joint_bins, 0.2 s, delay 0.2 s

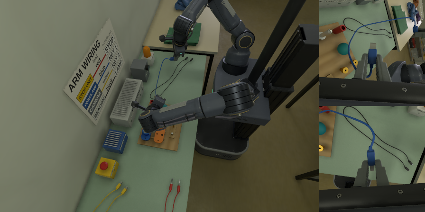R joints -9 45 57 87 123 -94 54, 425 26 291, 18 -13 -98, 32 -93 18, 13. L joints 49 28 27 82 21 84 128, 460 308 261, 8 -81 -58, -41 -55 72, 15. Torso joints 505. Base. Camera 290 758 982, 19 -49 -85, -97 -22 -8

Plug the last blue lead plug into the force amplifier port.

122 133 130 137 106 131 107 0 122 128 121 147 123 68 125 1 128 128 128 128
